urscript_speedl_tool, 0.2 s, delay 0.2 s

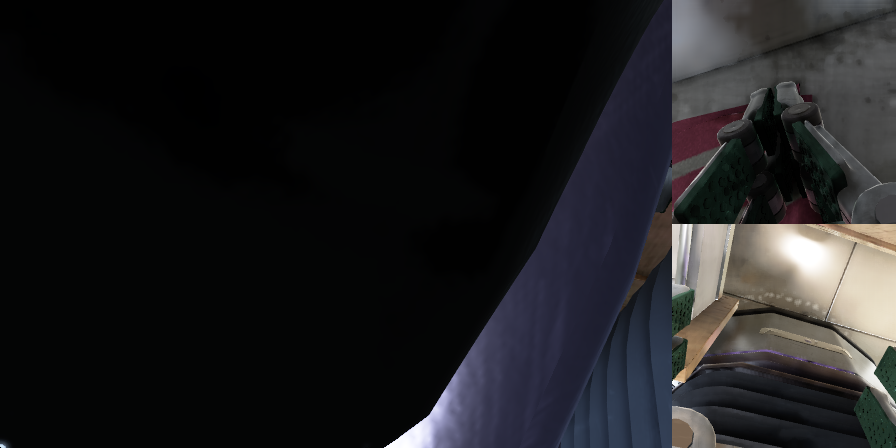R 292 270 247, 0 100 0, 96 0 -29, 112. L 127 481 500, 20 73 65, 95 0 -30, 2. Camera 616, -2 75 66, 100 2 0

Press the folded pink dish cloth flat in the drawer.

speedl(in_tool([0.000, 0.000, 0.000, 0.00, 0.00, 0.00]), a=5) # right
rq_move(0) # right
speedl(in_tool([0.025, -0.145, -0.054, 0.05, 0.14, -0.02]), a=5) # left
rq_move(255) # left
